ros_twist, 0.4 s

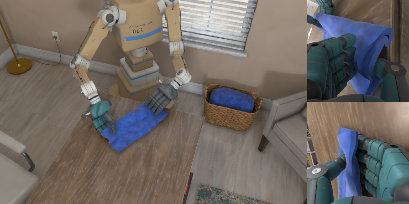R 724 -505 822, 70 14 -70, -63 -31 -71, 3, tips 0 -26 180, 43 3 182, 14 3 182, -14 3 182, -43 3 182. L 671 -213 815, 10 -82 -56, -50 45 -74, 6, tips 0 17 179, 43 -15 183, 14 -15 183, -14 -15 183, -43 -15 183. Camera 1728 -751 2145, -61 31 -73, 45 89 0

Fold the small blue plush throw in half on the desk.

right_twist: {linear: {x: 0.000, y: 0.000, z: 0.000}, angular: {x: 0.00, y: 0.00, z: 0.00}}
right_gripper: {position: 0.000}
right_thumb: {thumb_x: 0.000, thumb_y: 0.000, thumb_z: 0.000}
right_index: {index_x: 0.000, index_y: 0.000, index_z: 0.000}
right_middle: {middle_x: 0.000, middle_y: 0.000, middle_z: 0.000}
right_ring: {ring_x: 0.000, ring_y: 0.000, ring_z: 0.000}
right_little: {little_x: 0.000, little_y: 0.000, little_z: 0.000}
left_twist: {linear: {x: 0.000, y: -0.002, z: 0.008}, angular: {x: 0.00, y: 0.00, z: 0.00}}
left_gripper: {position: 0.042}
left_thumb: {thumb_x: 0.000, thumb_y: 0.023, thumb_z: 0.000}
left_index: {index_x: 0.000, index_y: -0.015, index_z: -0.001}
left_middle: {middle_x: 0.000, middle_y: -0.018, middle_z: -0.001}
left_ring: {ring_x: 0.000, ring_y: -0.018, ring_z: -0.001}
left_little: {little_x: 0.000, little_y: -0.015, little_z: -0.001}
